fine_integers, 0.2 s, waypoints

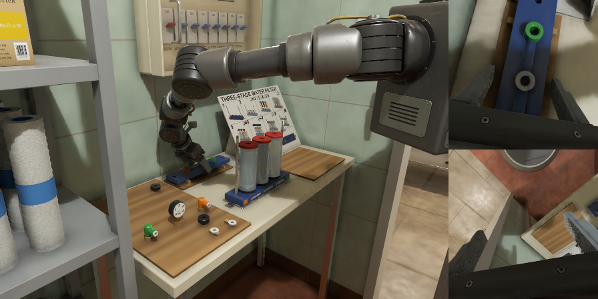R 292 -126 422, 0 0 -100, 0 100 0, 110. L 606 468 28, 29 -51 -81, -87 -50 0, 78. Base. Camera -445 726 481, 89 -30 -34, -31 -95 1
29200,-12555,42226,-28,-31411,-24,11000,60634,46832,2809,23637,-13645,7625,7766,0,0,0

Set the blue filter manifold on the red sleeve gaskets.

29098,-12560,42221,-28,-31418,-25,11000,60593,46853,2860,23697,-13599,7644,4566,46,-3,0
